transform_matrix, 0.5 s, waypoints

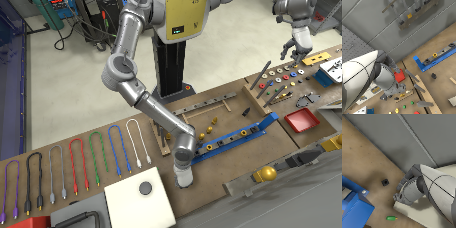R 783 -313 926, -28 -19 -94, 96 -6 -27, 4, tips 16 36 134, 17 65 135, 7 47 80, -11 44 71. L 540 331 1147, 0 0 -100, -100 0 0, 22, tips 14 -24 134, 16 -78 135, 7 -47 80, -11 -44 71. Base. Camera 879 -390 1727, -44 18 -88, 38 92 0
right matrix: 0.006 0.961 -0.278 0.783 0.981 -0.060 -0.187 -0.313 -0.196 -0.271 -0.942 0.926; gripper: 0.004; thumb: 0.016 0.036 0.134; index: 0.017 0.065 0.135; middle: 0.007 0.047 0.080; ring: -0.011 0.044 0.071
left matrix: -0.003 -1.000 0.001 0.540 -1.000 0.003 -0.002 0.331 0.002 -0.001 -1.000 1.147; gripper: 0.022; thumb: 0.014 -0.024 0.134; index: 0.016 -0.078 0.135; middle: 0.007 -0.047 0.080; ring: -0.011 -0.044 0.071
base: 0.000 0.000 0.000

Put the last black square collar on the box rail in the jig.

right matrix: 0.002 0.940 -0.340 0.809 0.968 -0.088 -0.236 -0.294 -0.252 -0.329 -0.910 0.865; thumb: 0.016 0.035 0.134; index: 0.016 0.066 0.135; middle: 0.006 0.047 0.080; ring: -0.010 0.044 0.071
left matrix: -0.003 -1.000 0.001 0.540 -1.000 0.003 -0.001 0.331 0.001 -0.001 -1.000 1.147; gripper: 0.021; thumb: 0.015 -0.024 0.134; index: 0.016 -0.077 0.135; ring: -0.011 -0.043 0.070
